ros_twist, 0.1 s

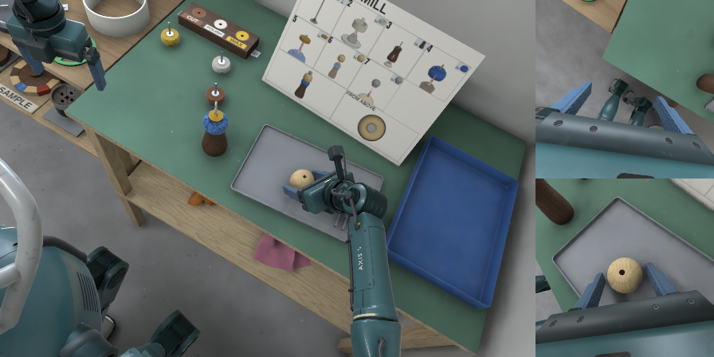R 572 -191 24, 24 60 -77, 93 -37 0, 72. L 382 268 173, 0 0 -100, 42 -91 0, 110. Base. Camera 161 -258 762, 44 16 -88, 59 -79 15

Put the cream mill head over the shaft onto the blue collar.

right_twist: {linear: {x: 0.002, y: 0.004, z: -0.004}, angular: {x: 0.00, y: 0.00, z: 0.00}}
right_gripper: {position: 0.048}
left_twist: {linear: {x: 0.000, y: 0.000, z: 0.000}, angular: {x: 0.00, y: 0.00, z: 0.00}}
left_gripper: {position: 0.110}
cmd_vel: {linear: {x: 0.000, y: 0.000}, angular: {z: 0.00}}
